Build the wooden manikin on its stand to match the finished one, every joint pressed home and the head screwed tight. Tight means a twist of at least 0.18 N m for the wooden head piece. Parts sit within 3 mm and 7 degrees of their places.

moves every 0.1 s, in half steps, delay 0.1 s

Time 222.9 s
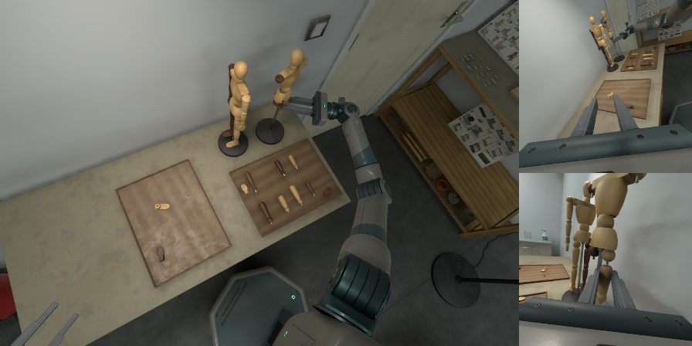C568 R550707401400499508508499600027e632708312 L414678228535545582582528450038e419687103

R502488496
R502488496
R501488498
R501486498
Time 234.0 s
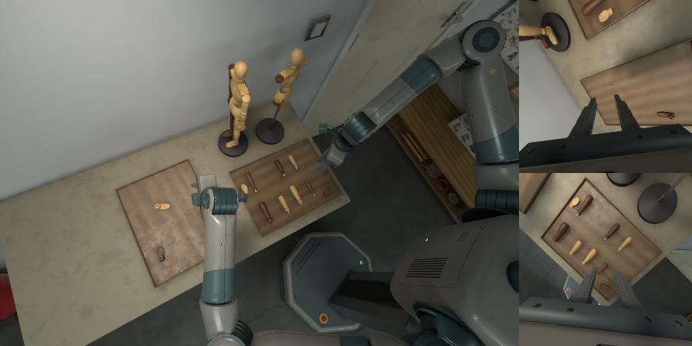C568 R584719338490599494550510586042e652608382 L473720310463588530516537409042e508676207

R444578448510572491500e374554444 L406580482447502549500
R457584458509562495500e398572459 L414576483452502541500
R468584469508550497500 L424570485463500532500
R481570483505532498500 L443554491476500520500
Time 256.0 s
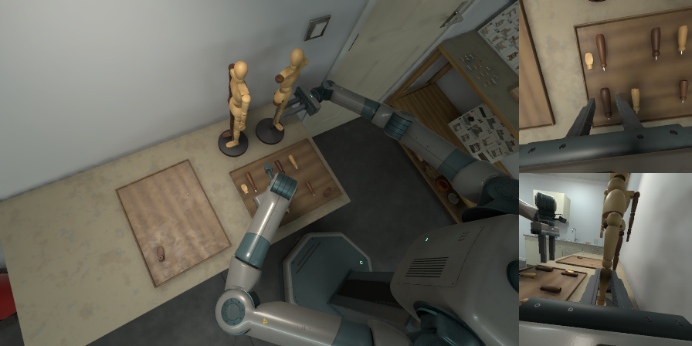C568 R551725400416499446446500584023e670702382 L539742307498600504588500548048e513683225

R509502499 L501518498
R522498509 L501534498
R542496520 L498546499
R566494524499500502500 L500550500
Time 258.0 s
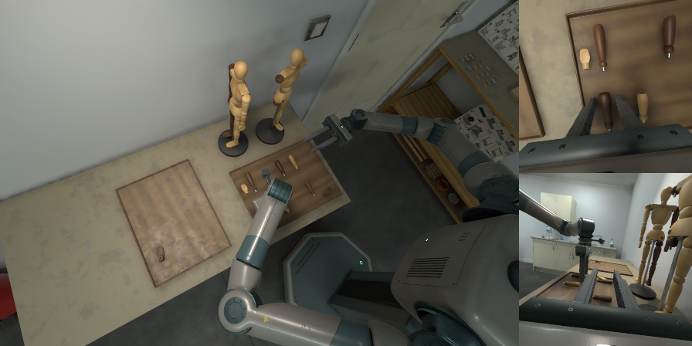C568 R579721363416499447447500584037e717705380 L539755308497600505588500548048e514688224

L499498497500500500460
L499498497500500500460
L499498497500500500460
L501498498500500500490
L501498498500500500490
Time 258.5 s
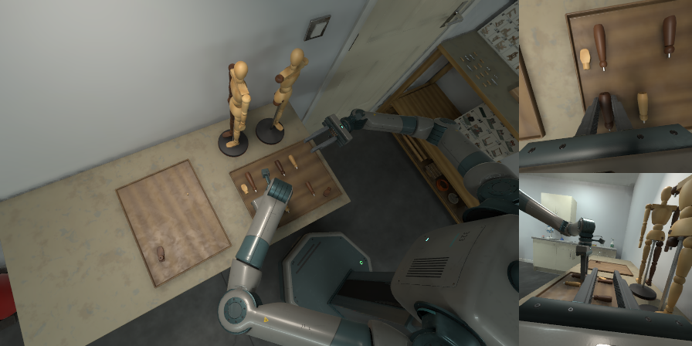C568 R579721363416499446446500584037e717705380 L538755308498600504588500548028e514688224

L501498498500500500490
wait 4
L501490498
L499478497
L499454497
L499430497502502501500
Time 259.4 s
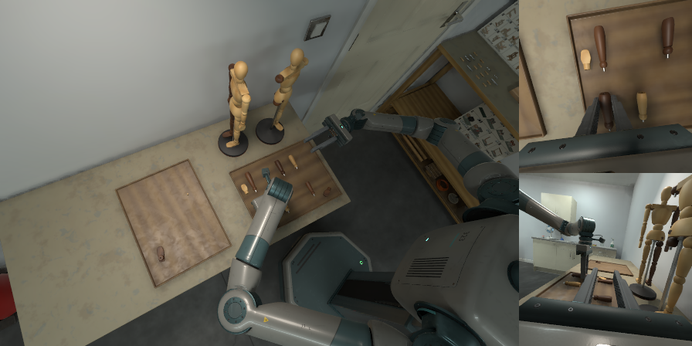C568 R579721363416499446446500584037e717705380 L538753308497600504588500548028e514687224

L500408511508506501500
L499394528516514503500
L503392555529524504500
L505394580543532507500
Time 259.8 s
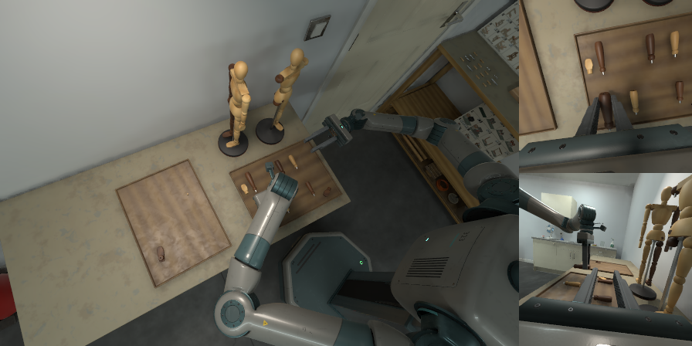C568 R579721363416499446446500584037e717705380 L538738311497599510590499543028e512681224

L506400598553538509500
L507408605560540508500
L509416606564538508500
L508426603568536505500
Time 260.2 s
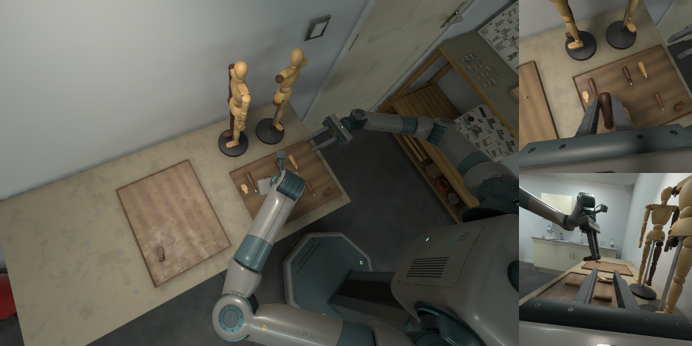C568 R579721363416499446446500584037e717705380 L539722327497592539597494522028e511677224

L508436599572532505500
L507444596575528503500
L507458596576520504500e522578464
L507470596576514504500
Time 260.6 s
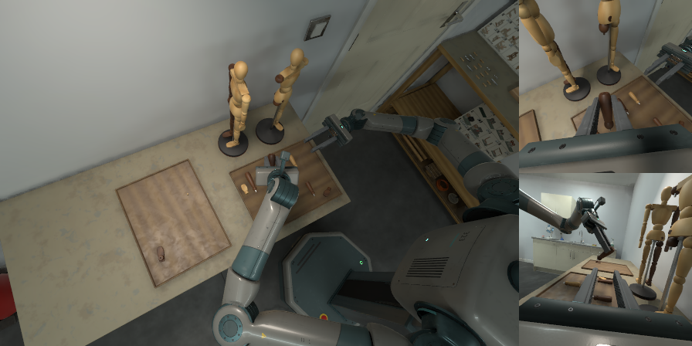C568 R579721363416499446446500584037e717705380 L540711345505570572600492501028e511683218

L508480603576506504500
L508490608576500504500
L512496614573492503500
L517502618568488503500e638670570
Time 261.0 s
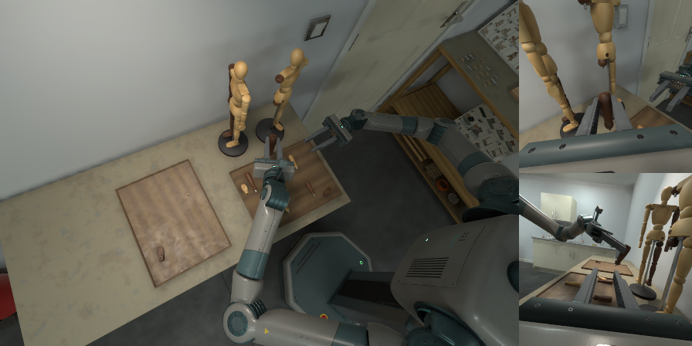C568 R579721362416499446446500584037e717705380 L541708363507534594600497494028e518700217

L518504616555484504500e655656590
L515508608540484502500e651622599
L510508593526488500500e619574592
L504508578e583536581
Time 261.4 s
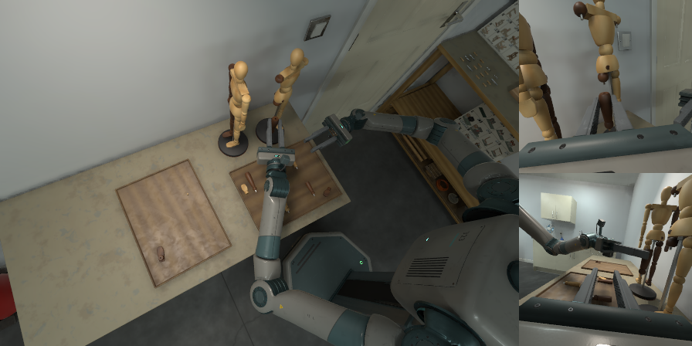C568 R579721363416499446446500584037e717705380 L543708383500504600600500500028e540723230

R500498496 L501504559506496501500e551512565
L501500544
L503498529
L501498518
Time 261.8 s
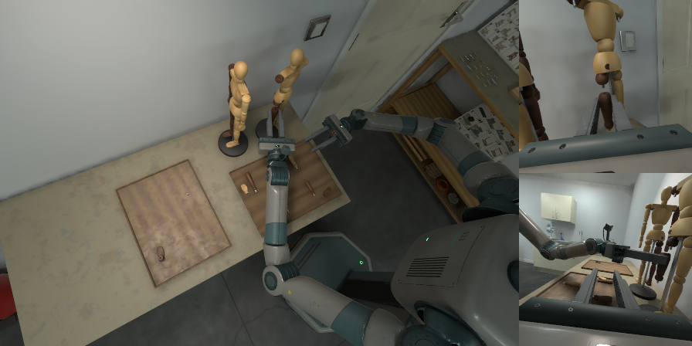C568 R579721362416499446446500584037e717705380 L543709393498500600600501502028e550728242

L501498507
hold
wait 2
L502496496
L500492496
